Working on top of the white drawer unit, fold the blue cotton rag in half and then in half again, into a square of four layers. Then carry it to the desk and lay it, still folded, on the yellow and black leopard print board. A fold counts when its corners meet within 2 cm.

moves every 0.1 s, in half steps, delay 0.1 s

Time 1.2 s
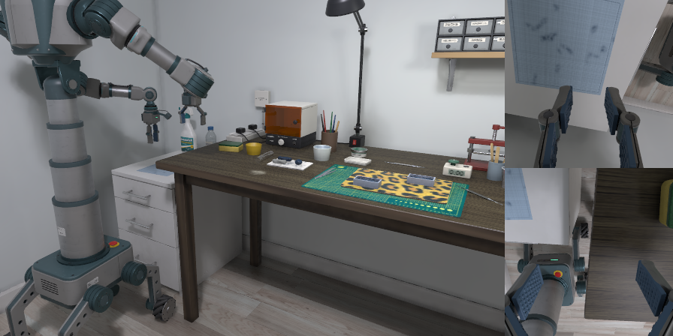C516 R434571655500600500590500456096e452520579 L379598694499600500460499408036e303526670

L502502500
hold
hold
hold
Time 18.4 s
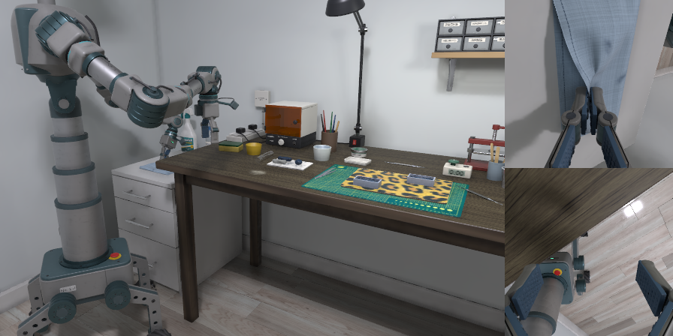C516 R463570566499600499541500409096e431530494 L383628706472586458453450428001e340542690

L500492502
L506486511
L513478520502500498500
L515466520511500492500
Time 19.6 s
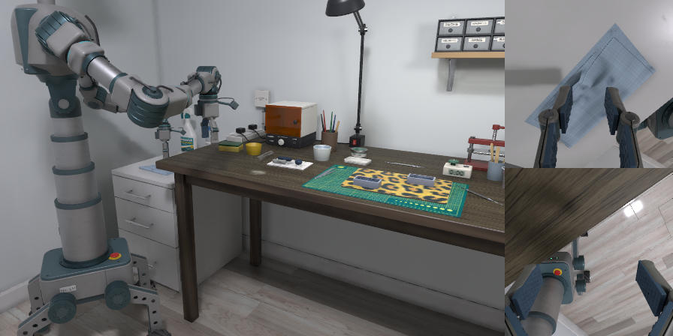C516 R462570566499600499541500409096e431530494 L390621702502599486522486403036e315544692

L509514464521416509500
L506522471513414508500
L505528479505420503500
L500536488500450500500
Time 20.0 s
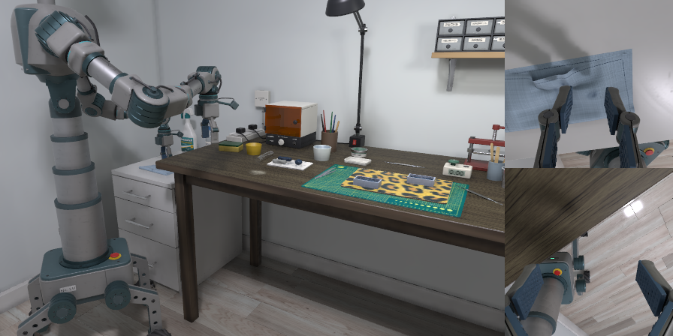C516 R463570566499600499541500409096e431530494 L392625695500600500575500434036e315551683

L499538494
L500530498
L500518500
hold
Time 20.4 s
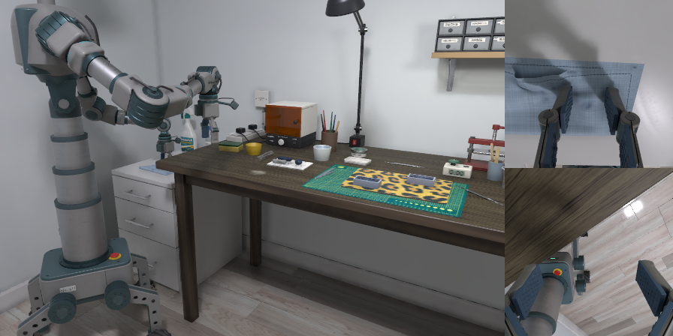C516 R463570566499600499541500409096e431530494 L392633694500600500584500446036e317555678

L498502498
L498504498500500500500
hold
L497502496500504500500
L492502487500520500500
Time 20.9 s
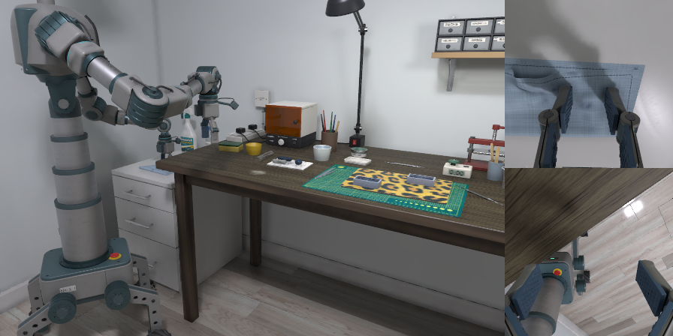C516 R463570565499600500541500409096e431530494 L392633694500600501584500445036e317555678

L485502478500538500500
L475502469500552500500
L469502464500562500500
L465502465498566500500
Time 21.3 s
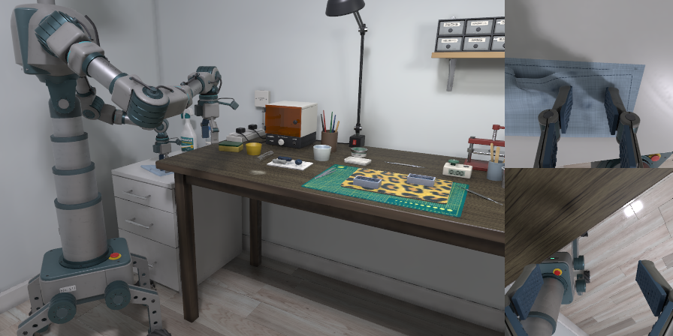C516 R463570566499600499541500409096e431530494 L389633690500600501564500423036e314554679

L463504467498566502500
L461504469500566502500
L458504472500568502500
L456504476500568500500
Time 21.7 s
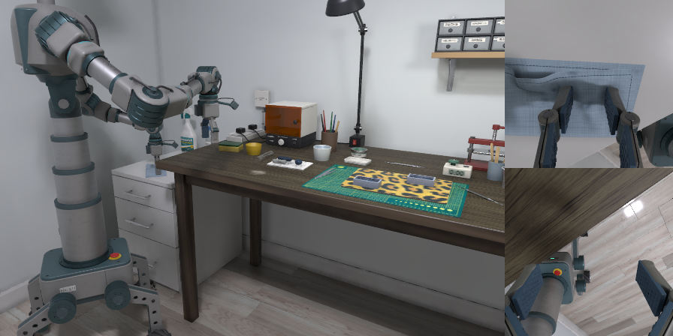C516 R463570565499600499541500409096e431530494 L382633683500600501521501402036e308550683

L454504478500566502500
L455504480500566502500
L457504484498566502500
L462504489498556502500
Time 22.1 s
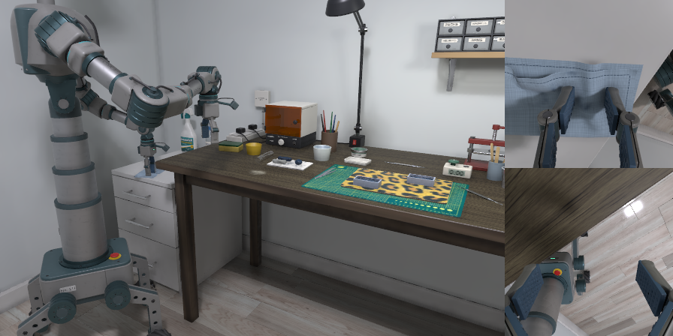C516 R463570565499600499541500409096e431530494 L374633679501600501473501404035e302545688

L469504492500544502500
L477504495500530500500
L484500498498516500500
L487484496
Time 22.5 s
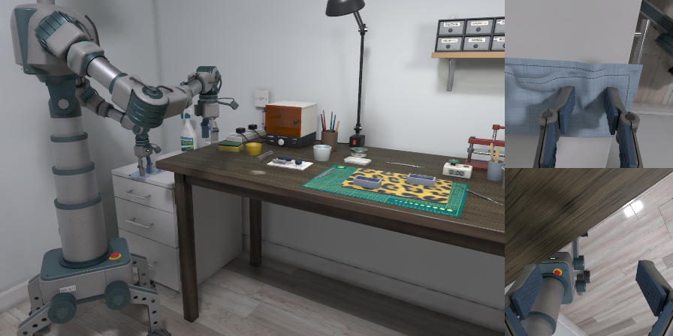C516 R463570565499600499541500409096e431530494 L369633678501600500447501415035e300541692

L489464492504502499512
L476456475523502489500
L457462456541502476500
L447480437550500467500
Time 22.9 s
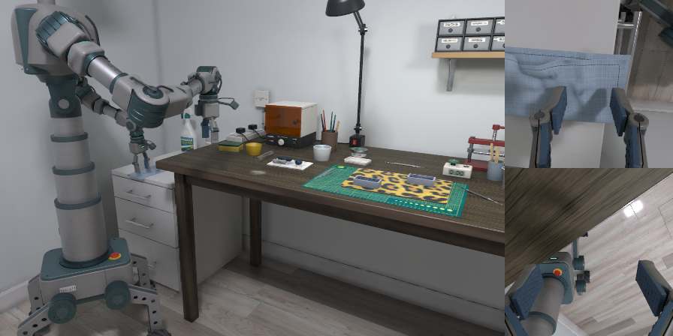C516 R463570566499600499541500409096e431530494 L365626675506599511446512417048e295538693

L446498431553500464500
L458516445555500464500
L475528467555498464500
L488534488557498464500
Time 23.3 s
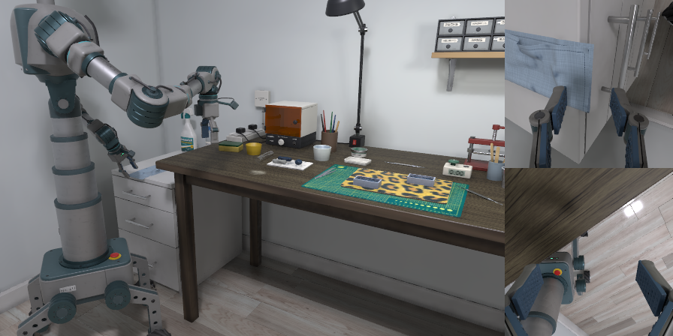C516 R462570566499600499541500409096e431530494 L355628663530583547454555430048e283544681

L496536499553500464500
L508526515535502477500
L521512531515502490500
L523502537
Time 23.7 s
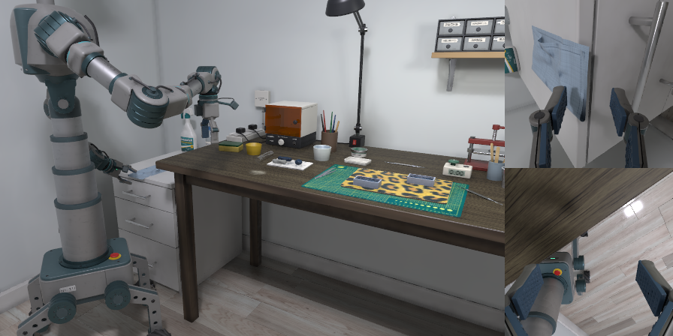C516 R463570565499600500541500409096e431530494 L356634664545558568469582452048e282553665

L519496532
L508496517
L503496506
hold
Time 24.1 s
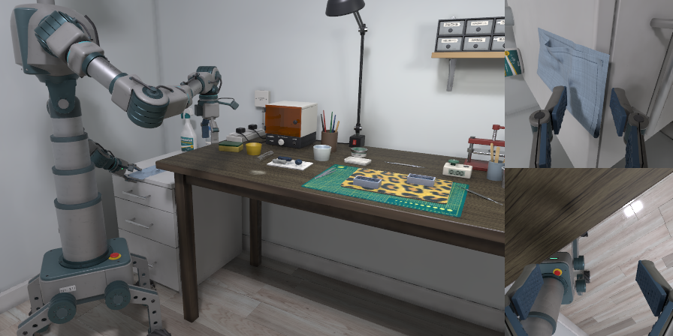C516 R463570566499600499541500409096e431530494 L360634670545557569469582452048e284553667

hold
L498498498500500500460
L498498498500500500460
L498498498500500500460
L498498500500500500461
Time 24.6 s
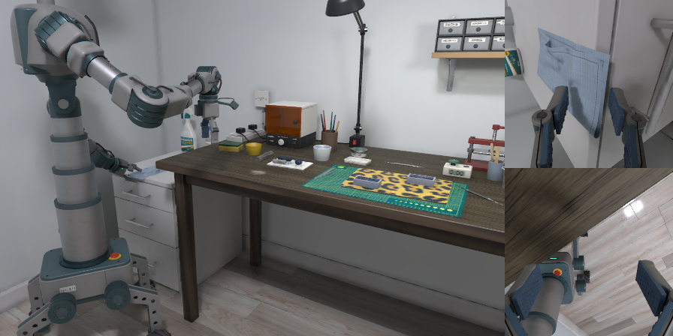C516 R463570566499600499541500409096e431530494 L360634670545557569469582452038e284553667

hold
hold
L500498500498500502500
L501486504485500510500
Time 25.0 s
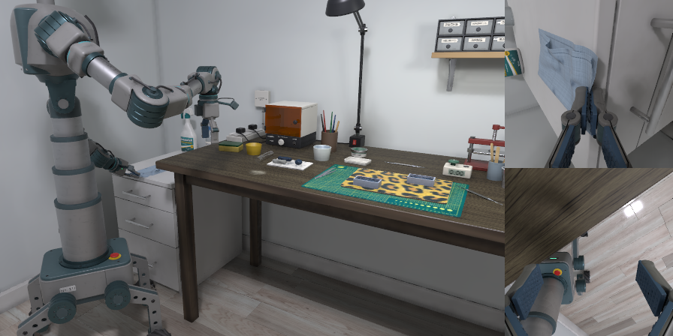C516 R463570566499600499541500409096e431530494 L360634670545557569469582452002e284553668

L503472510470500518500
L508458515459500526500e503454574
L513450518454500529500e516446585
L518442526452500531500
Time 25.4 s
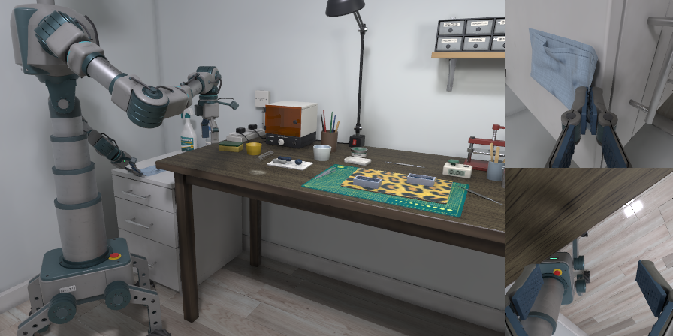C516 R463570565499600499541500409096e431530494 L360629672536574557460567438002e283547677

L521440531452502531500
L525438537452502531500
L529440544450500531500
L532448552450500533500
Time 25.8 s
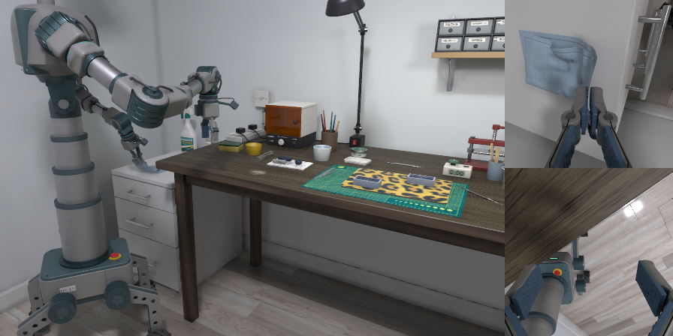C516 R463570566499600499541500409096e431530494 L365617678517595527448532421002e289534694

L536460555452500531500
L538476557454500529500
L541492559456500529500
L538512555459500526500
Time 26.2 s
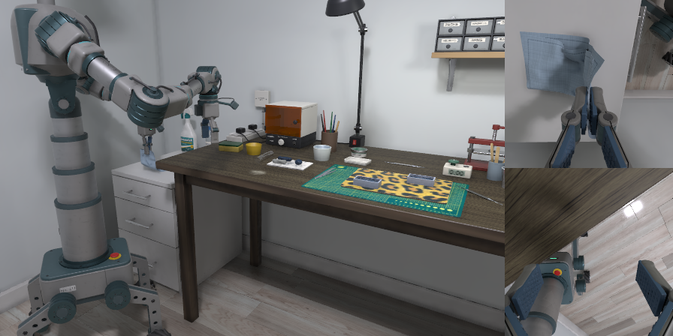C516 R463570566499600499541500409096e431530494 L372610690494600493445491417002e301528702

L536526551467500521500
L531538546474500516500
L528544540480500515500
L520544529488500512500
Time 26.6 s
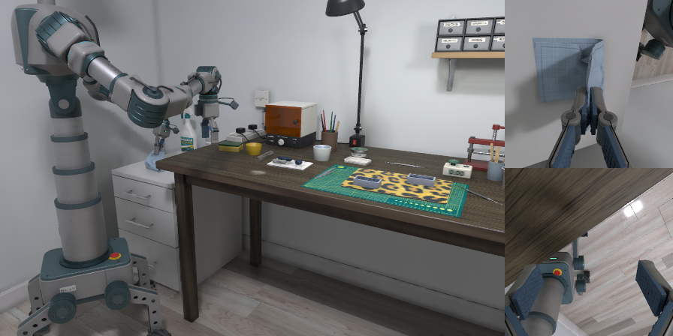C516 R463570566499600499541500409096e431530494 L380615702479592466450460424002e320536699

L515540522491500507500
L511538519497500505500
L508534515
L503520508
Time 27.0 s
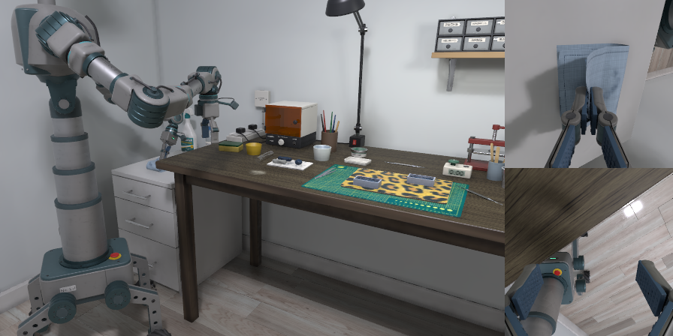C516 R463570566499600499541500409096e431530494 L384625707473586456453449428002e340539693

hold
hold
hold
hold
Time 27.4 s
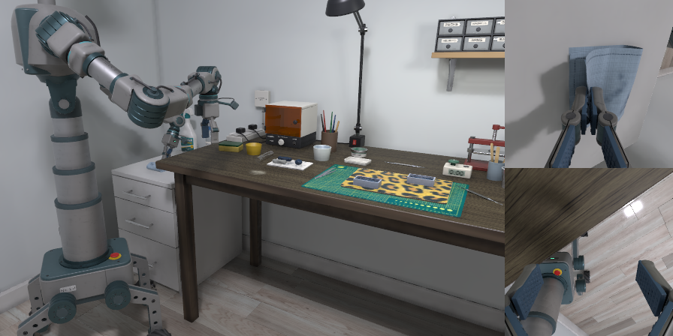C516 R463570566499600499541500409096e431530494 L385628709473587458453450427002e344539691

hold
hold
L495494497
hold
hold
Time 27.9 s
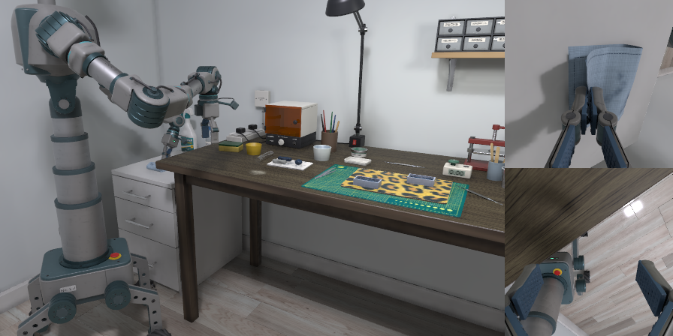C516 R463570566499600499541500409096e431530494 L385627709473587458453450427002e343539691

hold
hold
L500494500500500500534
L502492502
L508486511
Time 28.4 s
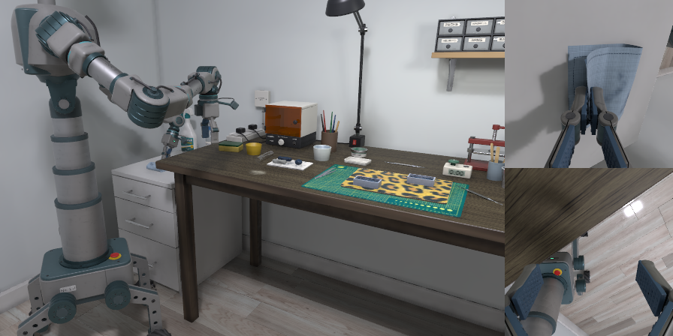C516 R463570566499600499541500409096e431530494 L385627709473587458453450427005e343539691

L513478520502500498500
L513466522511500492500
L508460515522494487500
L498468498527456488500
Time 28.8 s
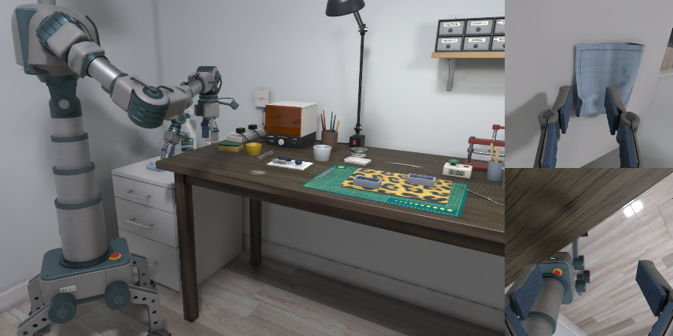C516 R463570566499600499541500409096e431530494 L388623713475588461452453426036e343537693

L487480482527416490500
L484490476525398492500
L484496474526394496500
L484502474525394503500
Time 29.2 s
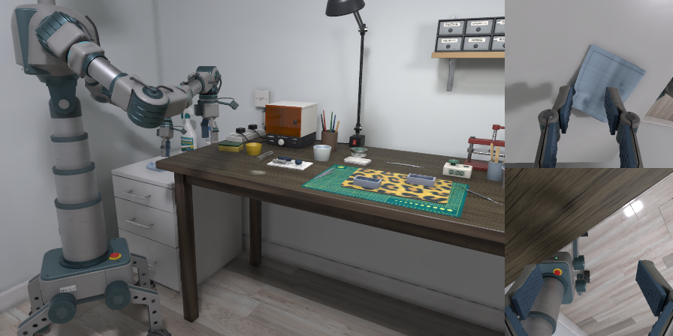C516 R462570566499600499541500409096e431530494 L386619710497597474493474404036e318537698

L482504472523392509500
L482506472522392513500
L482508474518394516500
L482512476510394511500
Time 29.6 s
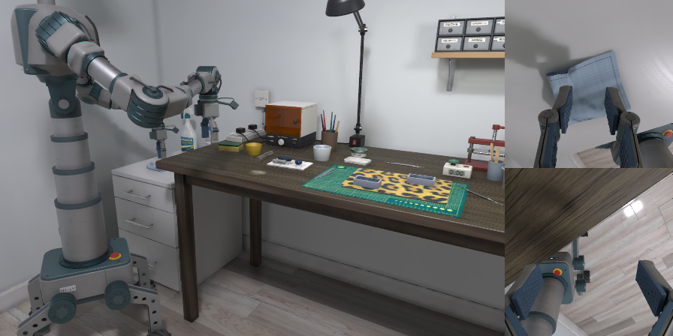C516 R462570566499600499541500409096e431530494 L383621705504600495565494425036e306539695

L485516478503394504500
L487520482498394500500e495532464
L490524485498402500500
L495532493500438500500
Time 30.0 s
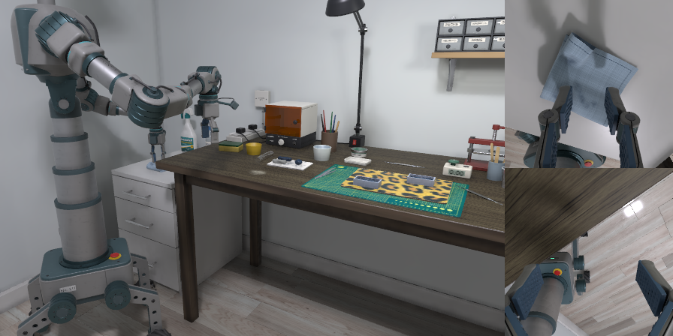C516 R463570566499600499541500409096e431530494 L380624701500600500600500493036e304546688

L497538494
L500530498
L500518500
L500508498
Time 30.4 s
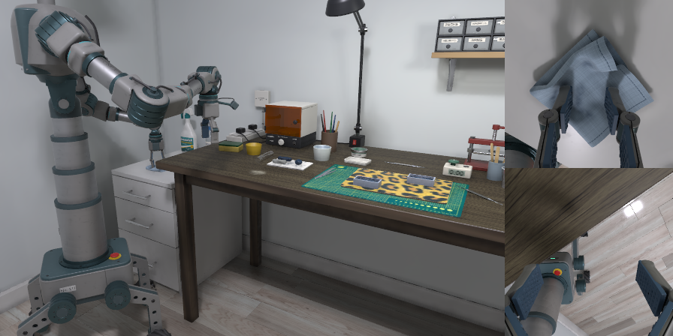C516 R463570566499600499541500409096e431530494 L379632700500600500598500521036e306551683

L498502498
L498502498500500500500
hold
L495502497500504500500
L491502491500524500500
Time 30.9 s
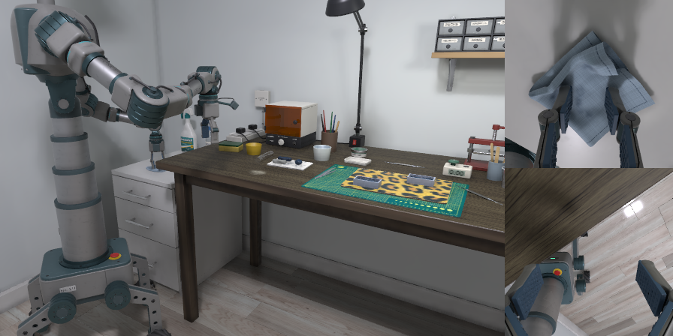C516 R463570566499600499541500409096e431530494 L379633700500600500598500521036e306551682

L486502486500548500500
L481502480500568500500
L477502477500580500500
L476502475500586500500
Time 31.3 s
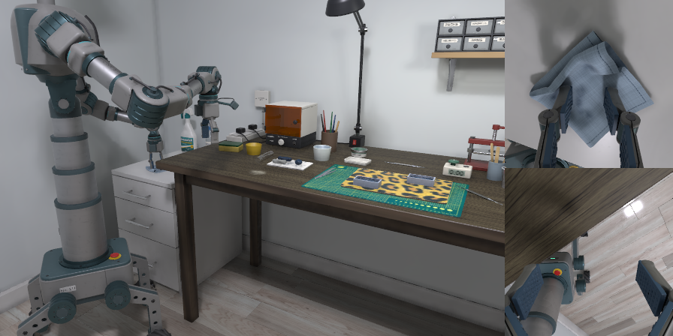C516 R463570566499600499541500409096e431530494 L377633698500600500599500490036e304549685

L478502475500586500500
L478502475500586502500
L479502477500586502500
L479502477500586500500
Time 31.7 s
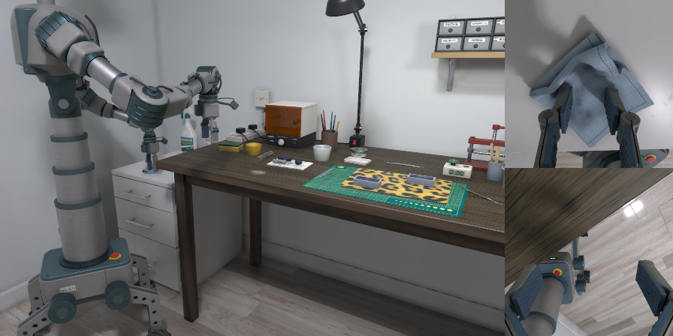C516 R463570566499600499541500409096e431530494 L373633693500600501575500434036e301544690

L479502477498586500500
L480502477500586502500
L482502476500586502500
L484502476500586502500
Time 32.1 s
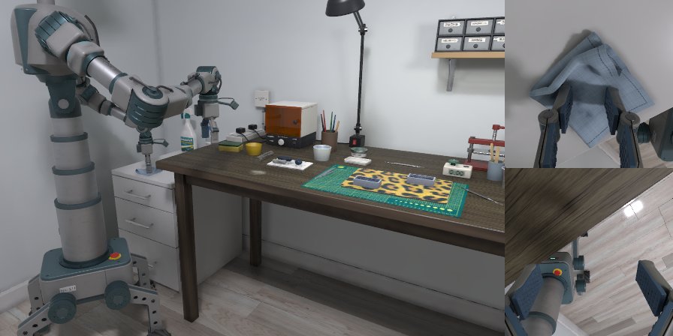C516 R463570566499600499541500409096e431530494 L370633689501600501522501402036e300539694

L483502478500584502500
L485502480500572500500
L488502484500558500500
L490502487500538502500
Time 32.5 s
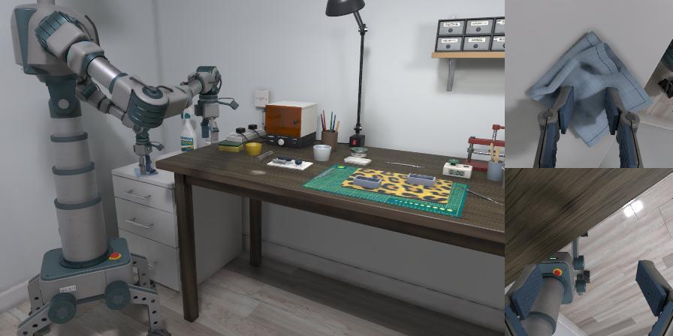C516 R463570566499600499541500409096e431530494 L367633684501600501464501407035e301535697

L493498491500522502500
L495482493
L492464489502504498512
L475456463520502487500
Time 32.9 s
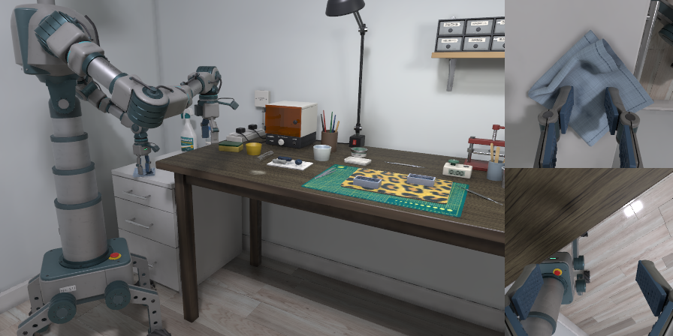C516 R463570566499600499541500409096e431530494 L366632682500600501447500415036e301534698

L458462431541502476500
L447480413550502469500
L449498408552500466500
L459514427553500464500e460568417
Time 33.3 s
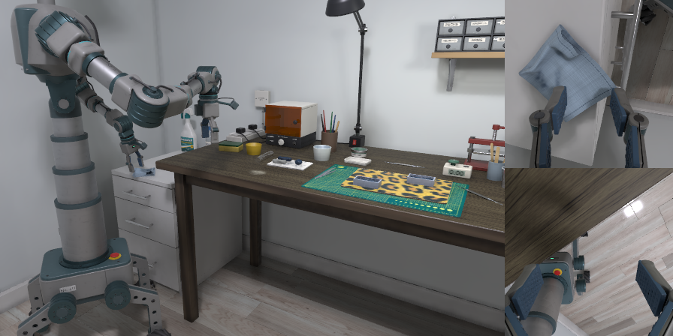C516 R462570566499600499541500409096e431530494 L359625671515596524447528420048e291534695

L477526455555500462500e475570413
L491534481557500462500e489566411
L499536496555500464500e504562415
L514526516537500477500
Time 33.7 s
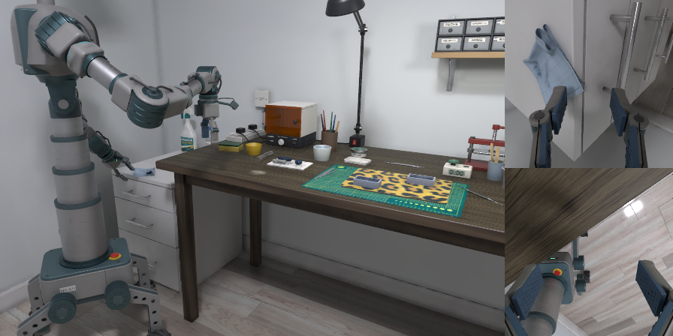C516 R463570566499600499541500409096e431530494 L353630661537572558461569439048e285548677

L528514538515500490500
L531502546504500497500
L521498535
L511494519
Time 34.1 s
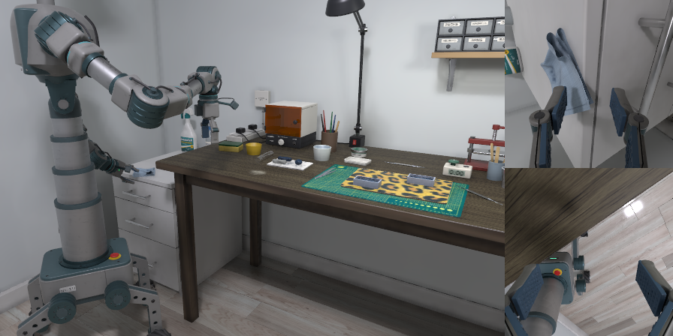C516 R463570566499600499541500409096e431530494 L358634667545557569469582452048e288553672

hold
hold
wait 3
L498500500
hold
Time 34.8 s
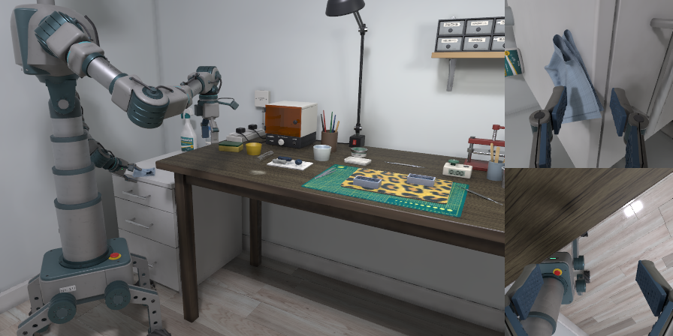C516 R463570566499600499541500409096e431530494 L360634670545557569469582452048e289552673

hold
L500498500
hold
L500498500500500500460
L498498500500500500460
L498496500500500500460
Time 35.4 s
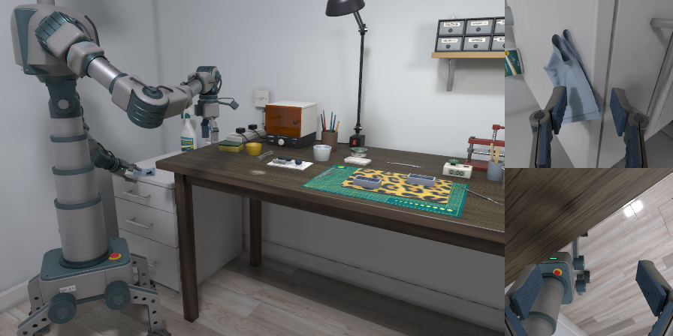C516 R463570566499600499541500409096e431530494 L360634670545557569469582452046e289552673

L498496500500500500468
hold
hold
hold
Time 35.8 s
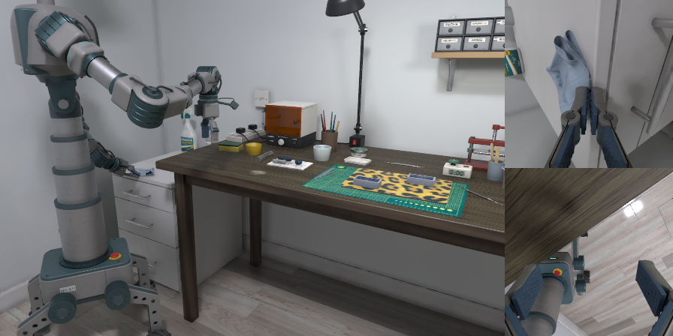C516 R463570566499600499541500409096e431530494 L360634670545557569469582452002e289552673

L500484500504500497500
L503464506509500495500
L511432519511500492500
L521404531511500492500
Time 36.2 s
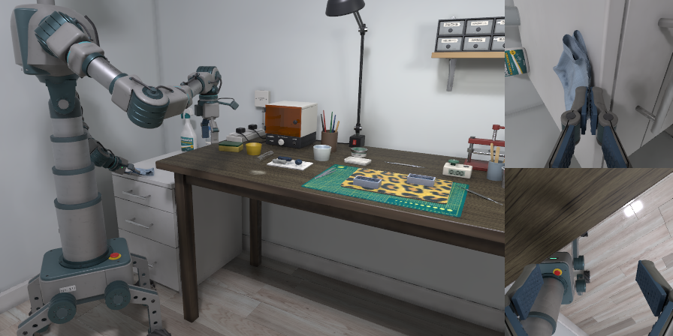C516 R463570566499600499541500409096e431530494 L360630671546554570470584455002e288552674

L529382546513500492500e497458553
L534368556515500490500e503450560
L536362557513500490500
L536360557511500492500
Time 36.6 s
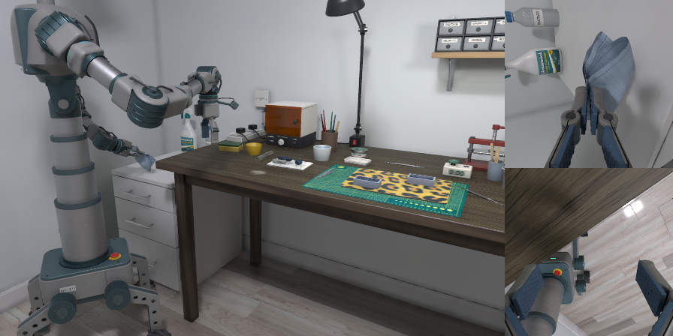C516 R463570566499600499541500409096e431530494 L366607680549546574475589462002e287543684

L534358552509500495500
L529358544509500495500
L521364535507500495500
L516376526e514442542
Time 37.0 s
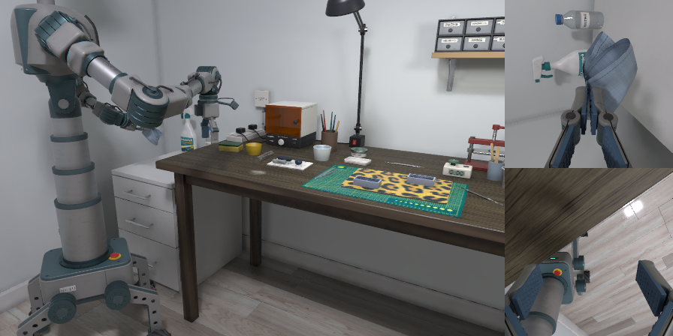C516 R463570566499600499541500409096e431530494 L373578691550540577478592467002e287530696

L510418515
L503464506
L500490500
hold
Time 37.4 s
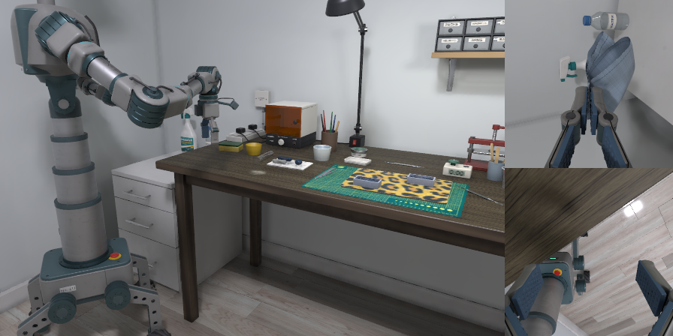C516 R463570566499600499541500409096e431530494 L376561695551538577479593468002e289521702

hold
hold
B500497500
B501489500
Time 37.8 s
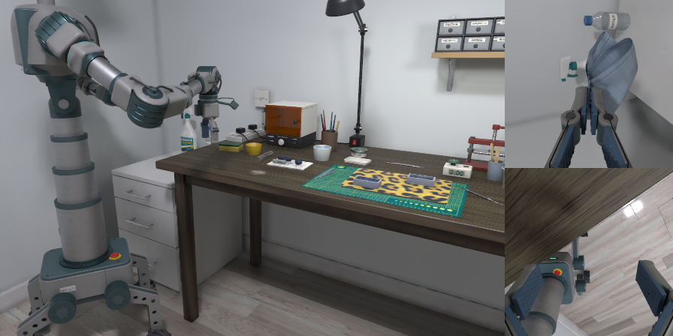C516 R463570566499600499541500409096e431530494 L376561695551538578479593469002e289521702

B502478500
B503467500
B503457501
B504449501
